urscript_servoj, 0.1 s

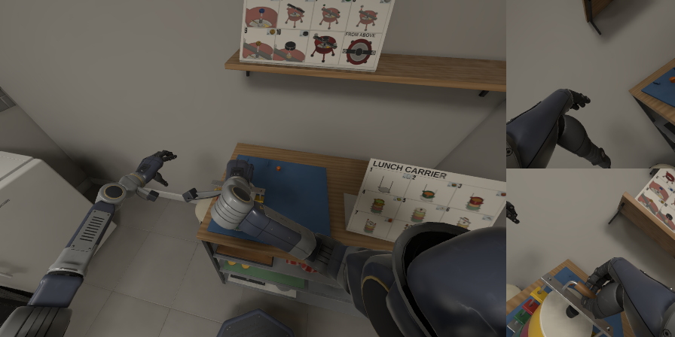R joints 13 30 -60 113 -30 -98 56, 501 -86 1099, 40 -12 -91, 86 -29 42, 10, tips 15 33 124, 21 60 125, 4 57 125, -13 54 122, -28 55 110. L joints 39 47 -63 62 92 -24 -54, 698 149 1017, 50 -33 -80, -68 43 -60, 96, tips 15 12 123, 21 -106 124, 4 -106 125, -13 -107 122, -28 -104 102. Torso joints 702. Base. Camera 111 -23 1563, 66 -20 -72, -29 -96 0
servoj([0.2269, 0.5177, -1.0456, 1.9724, -0.5230, -1.7170, 0.9755]) # right
rq_move(228) # right
set_thumb([0.015, 0.033, 0.124]) # right
set_index([0.021, 0.060, 0.125]) # right
set_middle([0.004, 0.057, 0.125]) # right
set_ring([-0.013, 0.054, 0.122]) # right
set_little([-0.028, 0.055, 0.110]) # right
servoj([0.6852, 0.8183, -1.1079, 1.0894, 1.6119, -0.4234, -0.9511]) # left
rq_move(0) # left
set_thumb([0.015, 0.012, 0.123]) # left
set_index([0.021, -0.106, 0.124]) # left
set_middle([0.004, -0.106, 0.125]) # left
set_ring([-0.013, -0.107, 0.122]) # left
set_little([-0.028, -0.104, 0.102]) # left
set_torso([0.702])
set_base([0.000, 0.000, 0.0000])

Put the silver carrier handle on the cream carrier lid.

servoj([0.2426, 0.4893, -1.0600, 1.9634, -0.5414, -1.6875, 0.9832]) # right
rq_move(255) # right
set_thumb([0.014, 0.048, 0.119]) # right
set_index([0.021, 0.051, 0.122]) # right
set_middle([0.004, 0.052, 0.124]) # right
set_ring([-0.012, 0.052, 0.121]) # right
